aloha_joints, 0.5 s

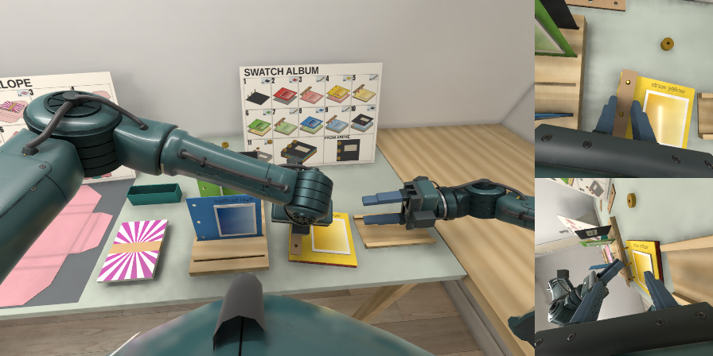R joints 39 81 -68 100 -18 54 -20, 392 -260 82, 18 93 -31, -6 -31 -95, 62. L joints 91 -2 -108 100 62 -75 -80, 404 -101 52, 42 -7 -90, -18 -98 0, 23. Torso joints 379. Base. Head -5 45. Camera 110 -7 489, 70 -6 -71, -8 -100 0
[1.589, -0.041, -1.885, 1.746, 1.076, -1.308, -1.401, 0.21, 0.677, 1.405, -1.183, 1.746, -0.306, 0.939, -0.345, 0.56, 0.379, 0.000, 0.000, 0.000, -0.085, 0.786]

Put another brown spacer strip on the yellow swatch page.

[1.577, -0.040, -1.896, 1.738, 1.064, -1.298, -1.401, 0.00, 0.678, 1.405, -1.183, 1.746, -0.306, 0.939, -0.345, 0.56, 0.379, 0.000, 0.000, 0.000, -0.084, 0.786]
